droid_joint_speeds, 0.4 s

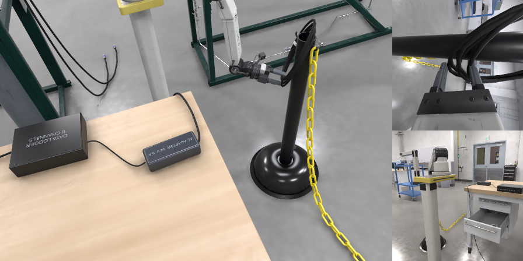R joints -60 106 68 3 -70 89, 390 466 166, 52 82 -24, 12 21 97, 40. Camera 1305 -96 1084, -64 13 -75, 30 95 -10

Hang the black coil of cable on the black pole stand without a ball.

[0.00, 0.04, -0.04, 0.00, -0.01, 0.01, 0.55]
